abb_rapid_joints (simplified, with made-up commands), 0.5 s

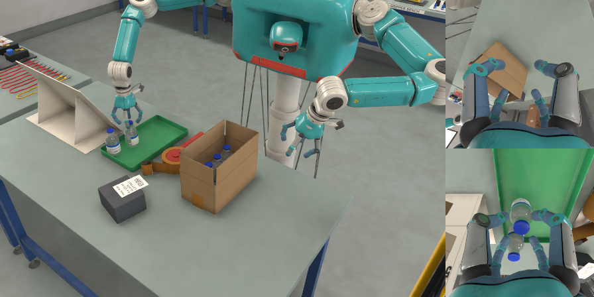R joints 60 67 -94 79 93 -52 -18, 449 -456 118, -1 0 -100, 74 68 -1, 52, tips 0 -32 124, 34 0 123, 0 34 123, -34 0 123. L joints 54 65 -58 109 93 -72 -40, 424 230 281, -1 -35 -94, 2 94 -35, 66, tips 0 40 123, 39 0 123, 0 -39 123, -39 0 123. Torso joints 645. Base. Camera 1299 558 969, -66 -44 -61, -56 83 1
T_ROB_R: MoveAbsJ [60.3,66.9,-94.3,79.3,92.6,-52.4,-18.4], v10, fine, tool0;
T_ROB_R: g_MoveTo 52.1;
T_ROB_R: Set_thumb [0.0,-31.9,123.5];
T_ROB_R: Set_index [33.5,0.0,123.2];
T_ROB_R: Set_middle [0.0,33.7,123.4];
T_ROB_R: Set_ring [-34.1,0.0,123.2];
T_ROB_L: MoveAbsJ [54.5,64.6,-57.6,109.2,92.6,-71.9,-39.6], v10, fine, tool0;
T_ROB_L: g_MoveTo 65.7;
T_ROB_L: Set_thumb [0.0,39.7,122.9];
T_ROB_L: Set_index [39.2,0.0,123.0];
T_ROB_L: Set_middle [0.0,-39.4,122.9];
T_ROB_L: Set_ring [-39.4,0.0,122.9];
Set_torso [644.8];
Set_base [0.0,0.0,0.0];

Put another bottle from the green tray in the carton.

T_ROB_R: MoveAbsJ [58.8,65.3,-94.2,77.1,92.2,-51.2,-19.0], v30, fine, tool0;
T_ROB_R: g_MoveTo 32.1;
T_ROB_R: Set_thumb [0.0,-20.3,123.5];
T_ROB_R: Set_index [24.2,0.0,123.2];
T_ROB_R: Set_middle [0.0,23.8,123.4];
T_ROB_R: Set_ring [-24.8,0.0,123.2];
T_ROB_L: g_MoveTo 66.1;
T_ROB_L: Set_thumb [0.0,39.3,123.0];
T_ROB_L: Set_index [40.0,0.0,122.8];
T_ROB_L: Set_middle [0.0,-39.7,123.0];
T_ROB_L: Set_ring [-39.7,0.0,123.0];
Set_base [-0.1,0.0,0.0];
